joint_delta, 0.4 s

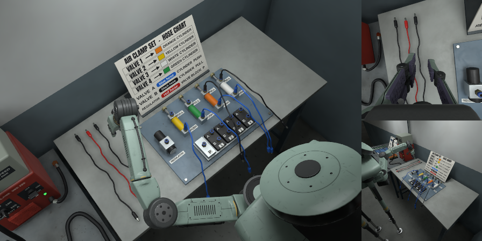R joints -63 108 74 88 -91 -90 -13, 816 172 1039, 37 12 -92, -22 -95 -21, 25. Torso joints 618. Base. Camera 134 390 2236, 38 -31 -87, -69 -72 -5

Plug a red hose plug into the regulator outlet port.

R541448550403594636531500 B500500500
